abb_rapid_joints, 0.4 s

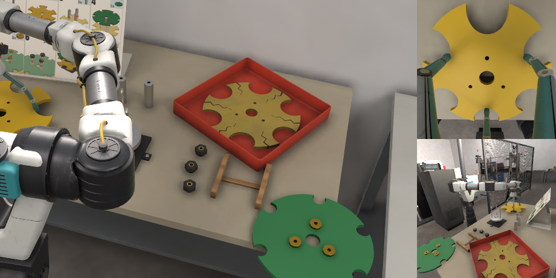R joints 92 -14 -97 53 -88 83 13, 523 261 32, 0 0 -100, -60 -80 -1, 175, tips 0 -99 197, 86 51 197, -87 51 197. Torso joints 293. Base. Camera -632 -438 1140, 73 6 -68, 14 -99 7
MoveAbsJ [92.4,-14.0,-96.7,52.8,-88.4,83.4,13.4], vmax, fine, tool0;
g_MoveTo 174.9;
Set_thumb [0.0,-98.7,197.1];
Set_index [85.8,51.3,197.4];
Set_middle [-87.1,51.0,197.0];
Set_torso [293.3];
Set_base [0.0,0.0,0.0];

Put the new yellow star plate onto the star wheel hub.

MoveAbsJ [97.5,-12.2,-93.7,55.7,-85.7,87.9,14.3], vmax, fine, tool0;
g_MoveTo 172.0;
Set_thumb [0.0,-46.5,204.8];
Set_index [20.3,10.9,203.2];
Set_middle [-19.6,11.2,203.5];
